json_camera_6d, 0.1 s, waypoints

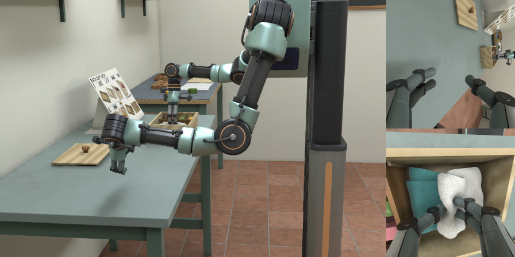R -85 -20 2136, -1 100 5, -14 5 -99, 9, tips 0 -14 144, 12 12 146, -12 12 145. L -217 94 1518, -3 39 92, 27 -88 38, 50, tips 0 34 146, 12 -33 147, -12 -33 147. Base. Camera 563, -2 -97 -24
{"right": {"position": [-0.085, -0.020, 2.136], "rotation": [0.990, 0.015, -0.139, -0.139, 0.051, -0.989], "gripper": 0.009, "thumb": [0.000, -0.014, 0.144], "index": [0.012, 0.012, 0.146], "middle": [-0.012, 0.012, 0.145]}, "left": {"position": [-0.217, 0.094, 1.518], "rotation": [-0.962, -0.262, 0.079, 0.272, -0.884, 0.380], "gripper": 0.050, "thumb": [0.000, 0.034, 0.146], "index": [0.012, -0.033, 0.147], "middle": [-0.012, -0.033, 0.147]}, "base": [0.000, 0.000, 0.000]}

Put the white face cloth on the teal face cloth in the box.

{"right": {"position": [-0.083, -0.024, 2.137], "rotation": [0.990, 0.012, -0.139, -0.140, 0.089, -0.986], "gripper": 0.031, "thumb": [0.000, -0.028, 0.145], "index": [0.012, 0.028, 0.147], "middle": [-0.012, 0.027, 0.146]}, "left": {"position": [-0.217, 0.094, 1.518], "rotation": [-0.961, -0.265, 0.084, 0.277, -0.880, 0.387], "gripper": 0.051, "thumb": [0.000, 0.035, 0.146], "index": [0.012, -0.032, 0.147], "middle": [-0.012, -0.033, 0.147]}, "base": [0.000, 0.000, 0.000]}
